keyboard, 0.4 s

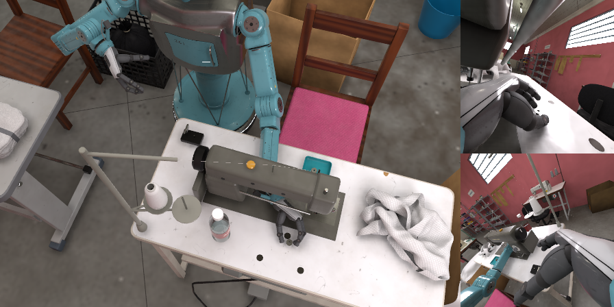R -328 1177 866, 92 40 -4, -13 22 -97, 96, tips 15 -12 123, 21 106 124, 4 106 125. L 155 1428 354, -13 43 -90, -92 28 27, 33, tips 15 -28 124, 21 -81 126, 4 -70 125. Camera 2204, -2 90 43, 100 3 0

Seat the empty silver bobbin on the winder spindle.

L> x4 thumb 0 -9 -1 middle 0 5 0
